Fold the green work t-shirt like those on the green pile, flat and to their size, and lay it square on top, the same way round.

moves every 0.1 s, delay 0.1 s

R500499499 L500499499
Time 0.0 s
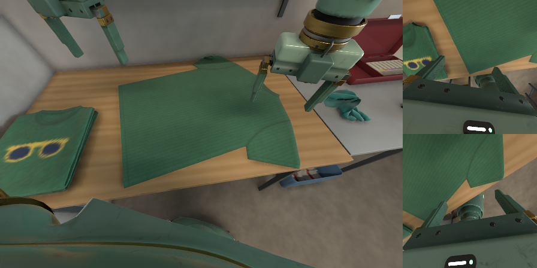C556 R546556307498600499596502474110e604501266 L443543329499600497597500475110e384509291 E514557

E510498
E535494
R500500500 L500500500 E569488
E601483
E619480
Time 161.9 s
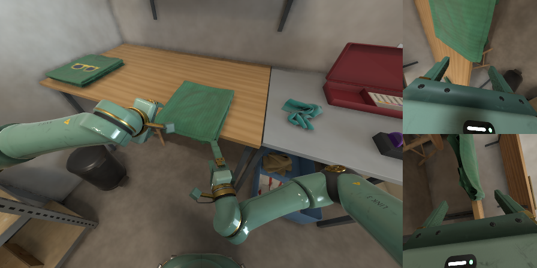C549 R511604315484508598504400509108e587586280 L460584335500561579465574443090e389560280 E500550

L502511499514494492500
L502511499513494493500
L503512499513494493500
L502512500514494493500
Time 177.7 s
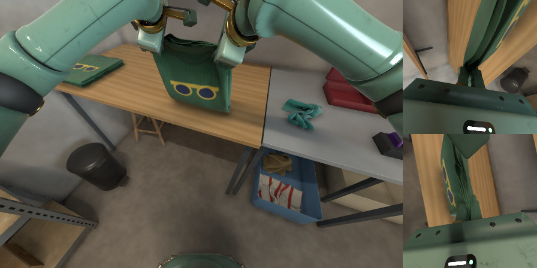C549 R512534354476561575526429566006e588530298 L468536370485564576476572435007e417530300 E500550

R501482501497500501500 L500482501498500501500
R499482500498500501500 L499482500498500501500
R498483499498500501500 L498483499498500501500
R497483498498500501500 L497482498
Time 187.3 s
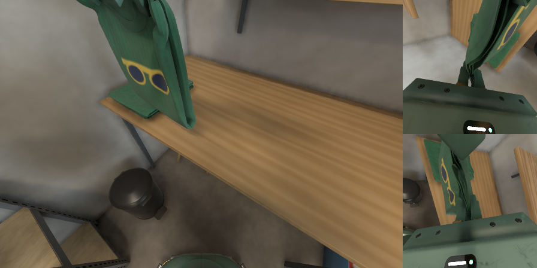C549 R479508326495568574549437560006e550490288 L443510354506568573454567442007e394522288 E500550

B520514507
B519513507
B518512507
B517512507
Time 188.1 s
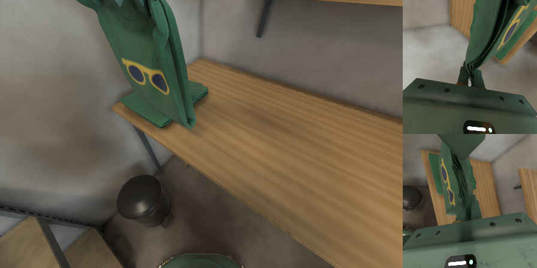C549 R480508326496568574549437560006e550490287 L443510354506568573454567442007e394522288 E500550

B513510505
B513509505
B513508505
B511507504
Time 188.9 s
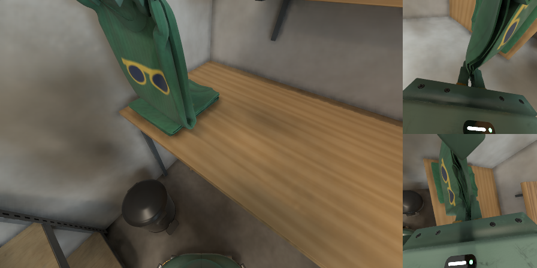C549 R479508326495568574549437560006e551490287 L443510354506568573454567442007e395522288 E500550

B507504502
B505504502
B504503502
B504503502
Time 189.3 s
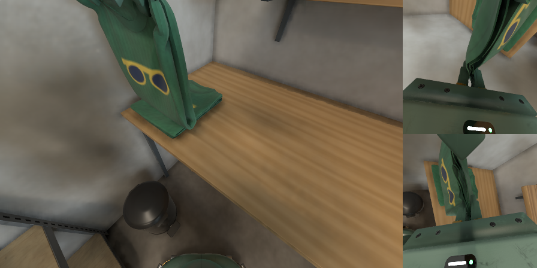C549 R479508326495568574549438560006e551490287 L443510354506568573454567442007e395522287 E500550

hold
hold
B500500500
hold
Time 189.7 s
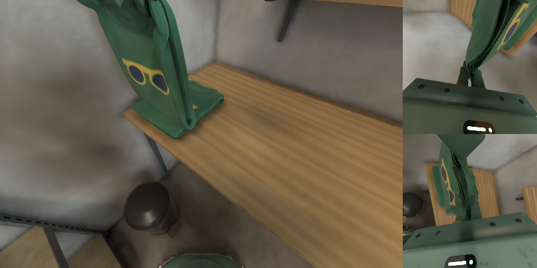C549 R480508326496568574549438560006e551490286 L443510354506568573454567442007e395522287 E500550

hold
hold
hold
hold
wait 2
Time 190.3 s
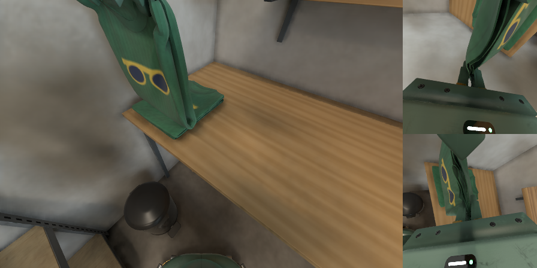C549 R480508326495568574549438560006e551490287 L443510354506568573454567442007e395522287 E500550

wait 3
R498499499 L498499499
R496500499 L496500500
R493500499499500501500 L494501500499500501500
R491501500 L492501500
R489501500499500501500 L490502500498501501500
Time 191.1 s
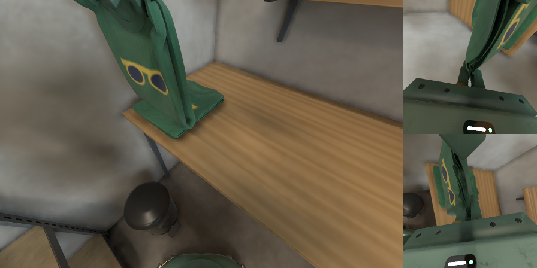C549 R477508326495568573550438561006e549490286 L441511354506569573453566441007e394523287 E500550

R487502499499500501500 L488503500498501501500
R486503499499500501500 L487503500498500502500
R487503499499501501500 L487503499
R488503499499501501500 L489503499498500501500
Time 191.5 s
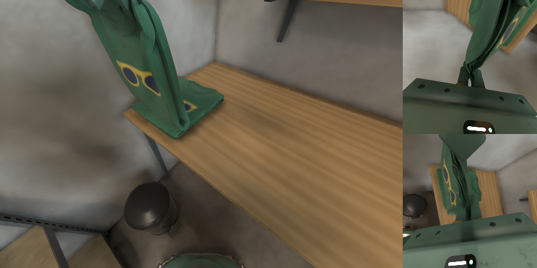C549 R472510326495569572551440562006e543491286 L436512354505570571452564440007e392524285 E500550

R489503499498500502500 L490504499498501501500
R491503499 L491504500498501502500
R492503498498500502500 L492504500498501502500
R493504498 L493504499498500502500
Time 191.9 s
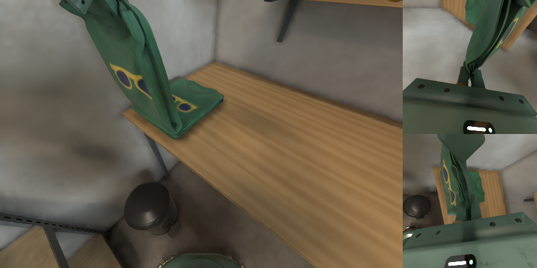C549 R468512326494571570552442563006e539492285 L432514355505572569450561439007e390525284 E500550

R494504498499500501500 L494504498
R494505498499500501500 L494505498498500501500
R494505498 L494505497498500501500
R495506498499500501500 L495505497498500502500
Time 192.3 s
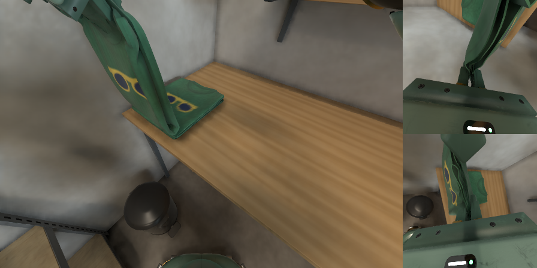C549 R465514326493572569553444564006e537493285 L429516354504574567449559438007e389525283 E500550

R496506498498500501500 L496505498498500502500
R496506498 L497506498
R497506498499500501500 L497507498498500501500
R497506498499500502500 L497507498498500502500
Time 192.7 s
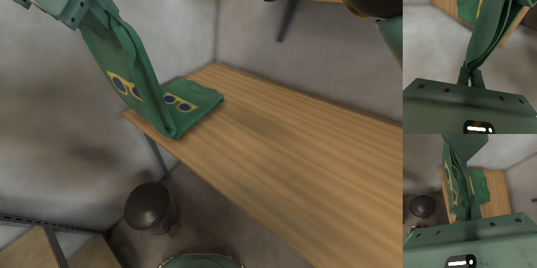C549 R463517326493573568554446565006e536495286 L427519354502575566448557436007e388526282 E500550

R499506499 L498506499
R501506500498500501500 L501506500498500501500
R502507501498500501500 L502506502498500501500
R503507503498499502500 L503506503498500502500
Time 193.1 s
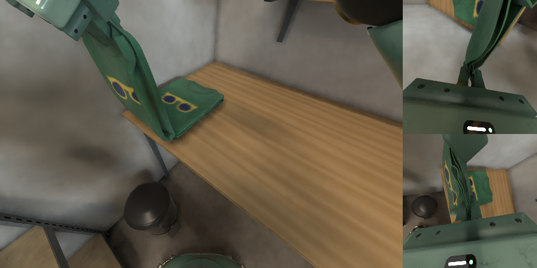C549 R463520326491575566555448566006e537496287 L427522354501577563447554435007e388527283 E500550

R504507504 L504506504
R505505504498500501500 L504506504499500502500
R505504504498500501500 L505505504498500502500
R504504504498500502500 L505505504
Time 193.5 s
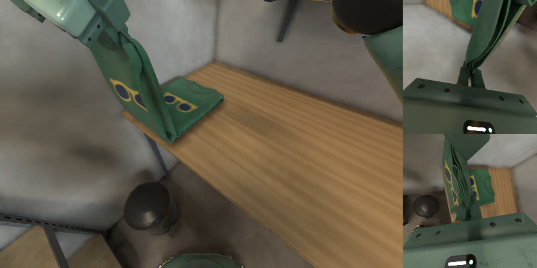C549 R464522328490576564556451567006e540498290 L428525356499579562445551434007e390528284 E500550

R505505505 L505504505498500501500
R506505506498500502500 L506504506
R506504507 L507504507499500502500
R507503507498500501500 L507504507499500502500
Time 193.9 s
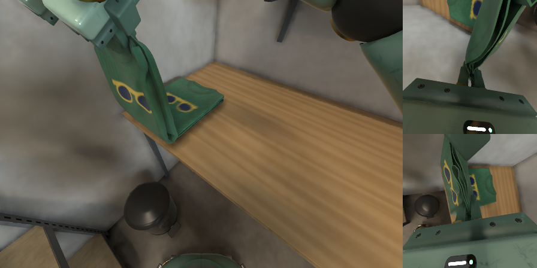C549 R466525330488577562557454568006e542501292 L430527358498580560445549433007e393528287 E500550

R507503508498500501500 L507504508498500502500
R507503508498500502500 L506503508
R507503508 L507502508499500502500
R507502507499500501500 L507501507499500502500
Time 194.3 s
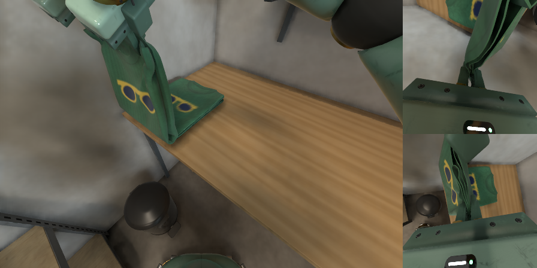C549 R469526334486578561558457569006e545503294 L433529362496581558444546432007e397527289 E500550

R506501506499500501500 L506500506499500501500
R505500504 L504500504
R503499503 L503500503
hold
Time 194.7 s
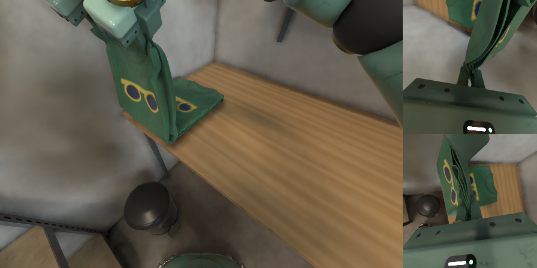C549 R471527336486579560558458570006e547504295 L435529364495582557443545431007e399527291 E500550

L501499500499500501500
hold
hold
hold
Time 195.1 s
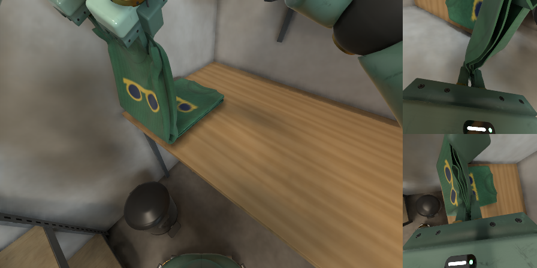C549 R471527337486579560558458570006e547504295 L435529365495582557443544431007e400527292 E500550

hold
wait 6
R501501500499500501500 L501500500
R503502502 L502501502
R505503504499500501500 L504503504499500501500
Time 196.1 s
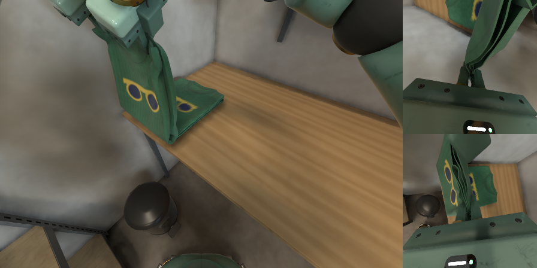C549 R472528337485579559558459570006e548505295 L436530365495582557443544431007e401527292 E500550

R506505506499500501500 L506505506
R507506507498500501500 L507506507498500501500
R508507508498500502500 L507507509498500501500
R508508509498500502500 L509507509498500502500
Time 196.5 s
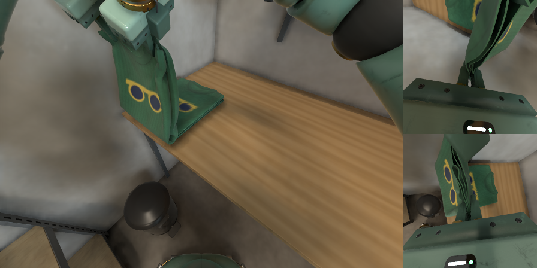C549 R474530340484580558559461571006e551507297 L438532368494584555442542430007e404527294 E500550

R508508509498500502500 L509508509
R508508509 L509508509499500502500
R508508509499500501500 L508508509498500502500
R509508509498500502500 L509507509498500502500
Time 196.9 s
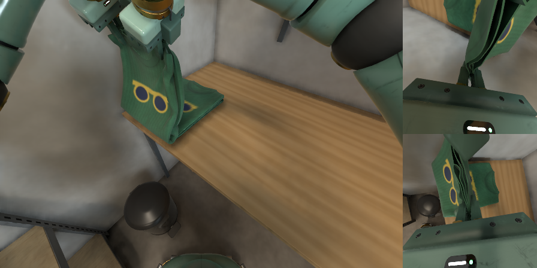C549 R478534344482581556560464572006e554511299 L441536372492585553441539429007e410528297 E500550

R509507510498500502500 L509507509498500502500
R509507510498500502500 L509508509
R508508509498500502500 L509508509499500502500
R508508509498500502500 L508507509499500502500
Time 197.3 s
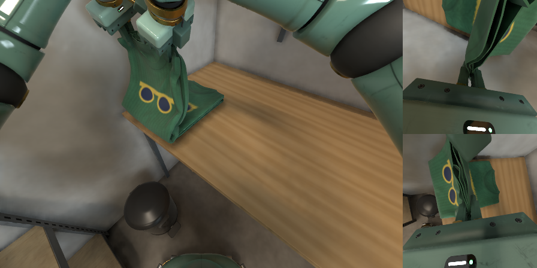C549 R481537349480582553560467573006e557515300 L445539377490586550441535428007e416528299 E500550

R509507509 L508506509498500502500
R508506508499500501500 L507506508
R506505506498500501500 L506505506499500501500
R504504505 L505503504499500501500
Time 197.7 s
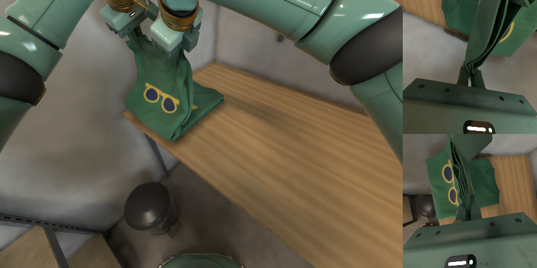C549 R484540353479583552561470573006e560518301 L448542381488587548440532427007e422528300 E500550

R503502503499500501500 L504501503
L502500501
hold
hold
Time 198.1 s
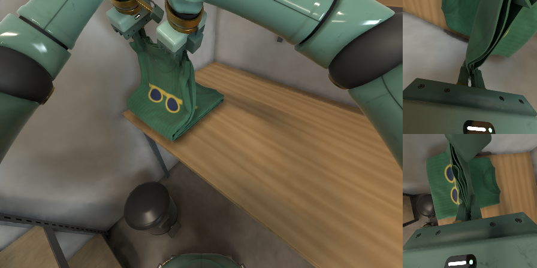C549 R486542354478583551561471574006e560519301 L449543382487587548440531427007e424528301 E500550

hold
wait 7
L499499499
R497500497 L496499497 B501499498
R493500495500499500500 L492499494500499500500 B503499495
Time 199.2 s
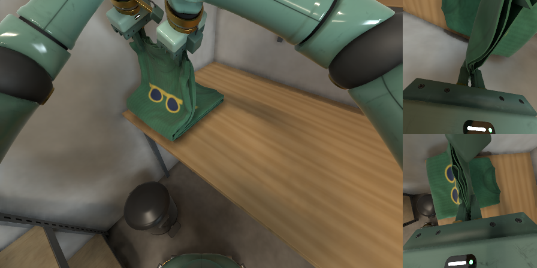C549 R485542354478583551561471574006e560519301 L449543382487587548440532427007e423528301 E500550

R489499493500498500500 L488499491 B506498493
R485499491500498500500 L483500488499498500500 B508497490
R482499488500497501500 L479500485499497500500 B509496488
R480499486500497501500 L477499482499497501500 B510495485
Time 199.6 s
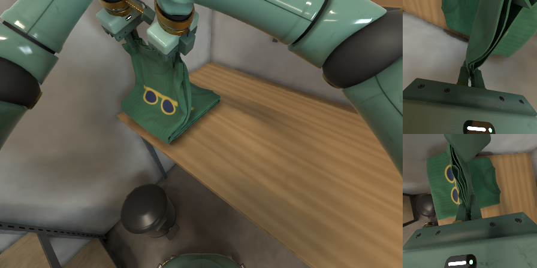C549 R479542350477583550559471575006e556518301 L442543377486587547442532425007e415530299 E500550

R477499484500497500500 L473499480499496501500 B512494483
R474499482500496500500 L471500478499496500500 B513494481
R473500481500496500500 L469500477499496500500 B514494480
R472499479500496501500 L468499474499496500500 B515494480
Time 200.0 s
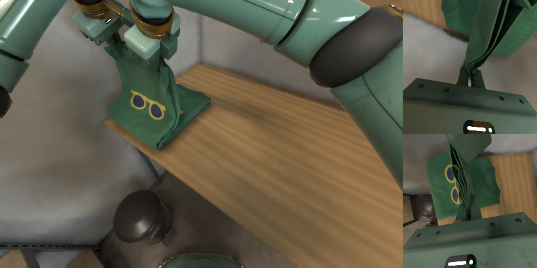C549 R469542343474583549555471578006e549517300 L430543368484587547446532422007e402531293 E500550

R472499478500496501500 L468499473499496500500 B515493479
R472499479499495500500 L468500473499495500500 B515493479
R473499478500495500500 L469499473499495500500 B515493479
R474499478500496500500 L471498473499496500500 B514493480
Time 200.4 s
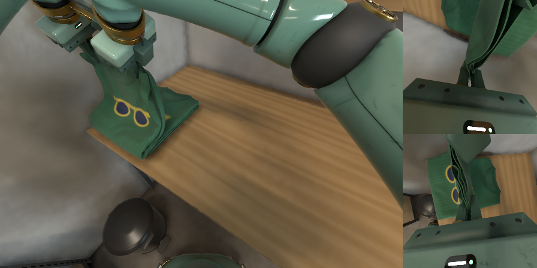C549 R457542335471583547550471582006e540516298 L417543357481587546451532419007e389532284 E500550

R477499479500496501500 L473499475499496500500 B513494481
R479499481500496501500 L476499476 B512495483
R481499483500497500500 L478499479499497500500 B511495485
R484499486500498500500 L482500482499497500500 B510496487
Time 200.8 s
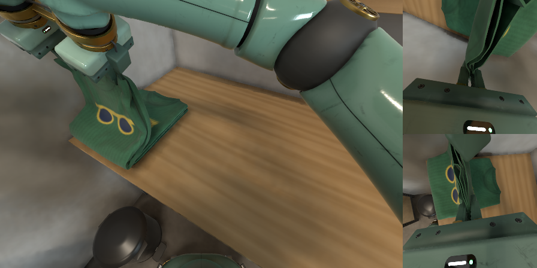C549 R448542327469583546546471584006e534515295 L407543348479587544455531417007e380531275 E500550

R488499488500498500500 L486499485 B508497489
R492499491 L490499489500498500500 B505498492
R495499493500499500500 L493499492 B503498495
R498499496
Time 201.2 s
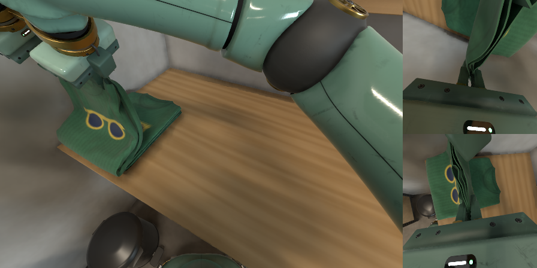C549 R444542324468583545544471585006e530515294 L403543343478587544457532415007e377531271 E500550

hold
hold
hold
hold
hold
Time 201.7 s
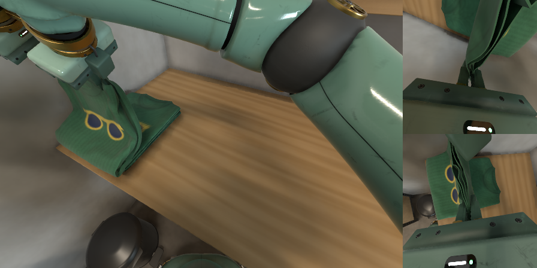C549 R444542324468583545544471585006e530515294 L402543343478587544457532415007e376531271 E500550

hold
E504499
E524495
E554488
E583482
E597479
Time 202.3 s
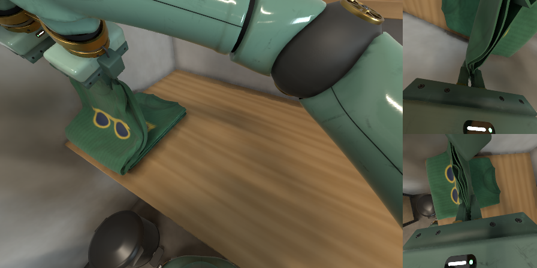C548 R455542329473583549554471579006e538516289 L417544354483587546447532421007e382532285 E507549

E588481
E561487
hold
hold
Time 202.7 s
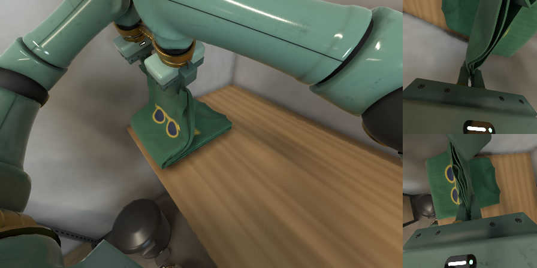C544 R491544338491583555577471556006e555517272 L463545374500587549424532443007e407533320 E527544

hold
hold
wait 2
R501501500 L501500500
R503502501 L503502501
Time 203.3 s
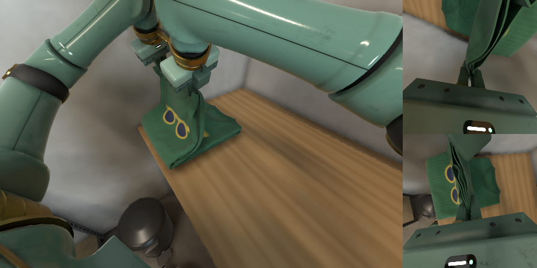C543 R494544338493583555579471554006e556517271 L467546374501587549422532445007e410534323 E528544

R505504503499500501500 L505504503499500501500
R507505504499500502500 L506505504499500502500
R509507506499500502500 L509507505499500502500
R510509506499500502500 L510508506499500502500
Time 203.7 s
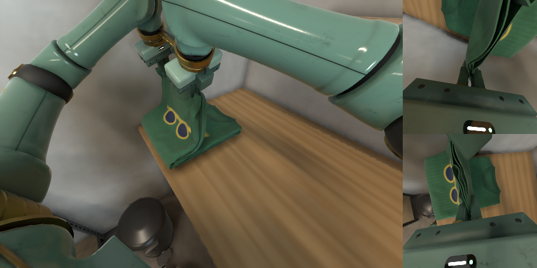C543 R497546339491584554579473555006e559520271 L469548376500588548422530445007e413534324 E528544

R511510507499500502500 L511510507499500502500
R511510507498500502500 L512510508499500502500
R511511508498500503500 L512511507499500502500
R511511507 L511511507499500503500
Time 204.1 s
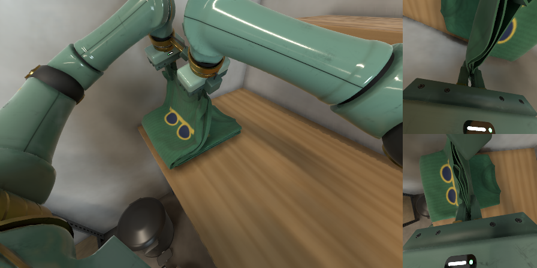C543 R501550343489585552580476555006e562524272 L474552379497589546421527444007e419536327 E528544

R511512507499500502500 L511511507499500503500
R511512507499500502500 L512511508499500502500
R511512507498500503500 L512511507499500502500
R511511507 L511511507499500502500
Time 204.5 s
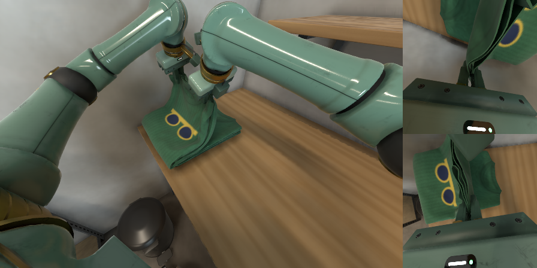C543 R506556346487585551580480556006e565528272 L479557383494589545420523444007e425538329 E528544

R511511507499500502500 L511511507499500502500
R511512507499500502500 L511512507499500502500
R511513507498500503500 L511512506499500503500
R511512506498500503500 L511512506499500503500
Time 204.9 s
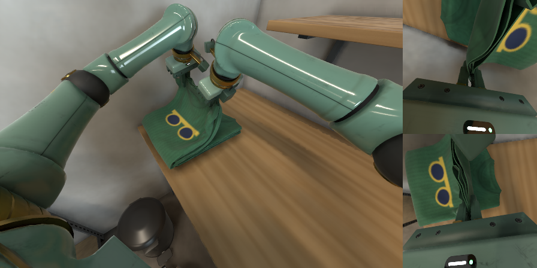C543 R511561350484586549581483556006e567533272 L483562386491590543420519443007e431540330 E528544

R511512506 L510512506499500502500
R510513507499500502500 L510512506499500502500
R510513507499500502500 L510512507498501502500
R510513506499500502500 L510513507
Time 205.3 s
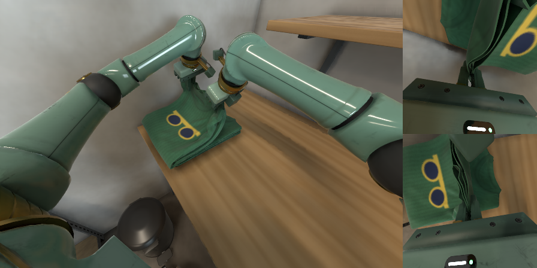C543 R515567353481586547581487557006e569537272 L488568389488590541419515443007e438542331 E528544

R510513506499500502500 L511513506499500502500
R509513506499500502500 L510513506
R510514506498500502500 L510514506499500502500
R510514506499500502500 L509514506499500502500
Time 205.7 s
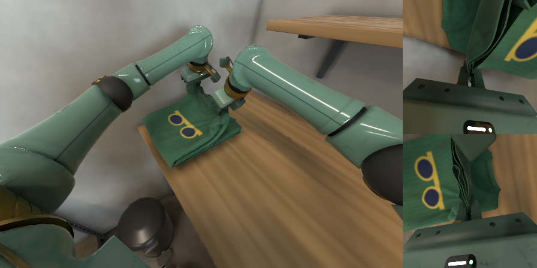C543 R519573356479587545582490557006e569541272 L492574392486591539419512443007e445544331 E528544

R509513506499500502500 L509513506499500502500
R508512506499501502500 L509512506499500502500
R506511505 L508510504
R506510504499500501500 L506509503500500501500
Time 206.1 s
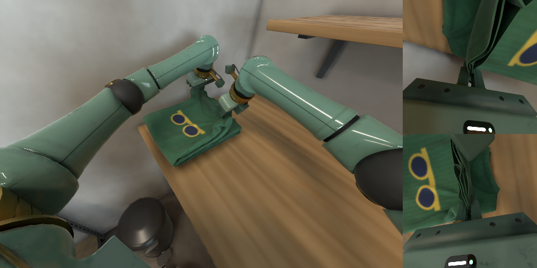C543 R523579358476587544582494557006e569544272 L496580395484591537418509443007e452546330 E528544

R505506502 L504506502500500501500
R503503501 L503504502
R502502501
hold
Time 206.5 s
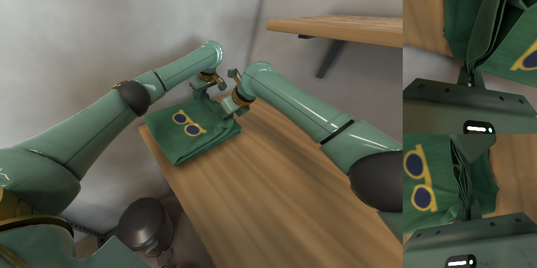C543 R525581360476587543582495557006e568545272 L498582396483591537418508443007e454546330 E528544

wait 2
R500499499
hold
L500499500499500500500
hold
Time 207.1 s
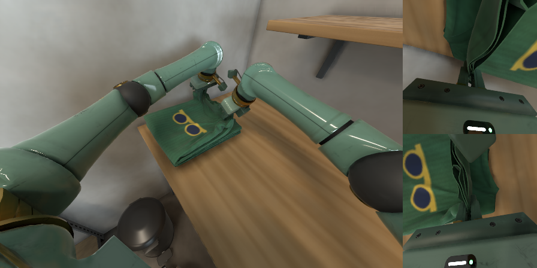C543 R525582360476587543582495557006e568545272 L498582396483591537418508443007e454546330 E528544

hold
hold
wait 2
R501501500500500501500 L501501500500500501500
R502503501 L502503501
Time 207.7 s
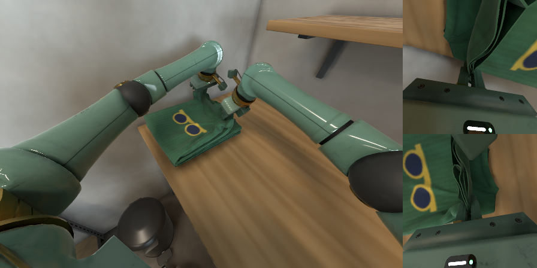C543 R525582360475587543582495557006e569546272 L498583396482592536418507443007e455546330 E528544

R503505502499500501500 L503504501500500501500
R503505502499500501500 L503505502499500501500
R504505502499500501500 L503506502499500501500
R504505502 L504506502499500501500
